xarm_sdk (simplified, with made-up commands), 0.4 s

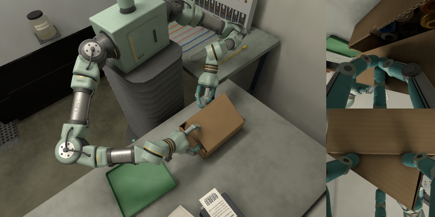R 462 -99 111, 6 82 -57, -85 34 40, 72, tips 0 -44 147, 38 22 147, -38 22 147. L 398 40 134, 31 -62 -72, 47 76 -46, 1, tips 0 4 147, 8 -6 148, -10 -8 147. Base. Camera 719 -405 869, -49 34 -80, 68 72 -12
right.set_servo_cartesian([461.8, -99.5, 110.6, 144.5, 46.0, -138.7])
right.set_gripper_position(431)
right.move_thumb(0.0, -44.4, 146.9)
right.move_index(38.3, 21.7, 146.6)
right.move_middle(-37.9, 21.8, 146.7)
left.set_servo_cartesian([397.9, 40.4, 134.2, -147.6, 31.5, 166.6])
left.set_gripper_position(9)
left.move_thumb(0.0, 3.6, 146.8)
left.move_index(8.5, -5.7, 148.3)
left.move_middle(-9.6, -7.7, 146.8)
base.move(0.0, 0.0, 0.0)

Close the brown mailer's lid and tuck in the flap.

right.set_servo_cartesian([453.3, -105.5, 108.1, 155.2, 36.1, -134.2])
right.set_gripper_position(414)
right.move_thumb(0.0, -42.3, 145.7)
right.move_index(34.6, 18.8, 146.1)
right.move_middle(-32.4, 18.5, 145.6)
left.set_servo_cartesian([393.0, 40.5, 122.8, -147.7, 30.7, 165.9])
left.set_gripper_position(0)
left.move_thumb(0.0, 3.7, 147.0)
left.move_index(3.4, -2.4, 146.3)
left.move_middle(-6.4, -3.6, 146.5)
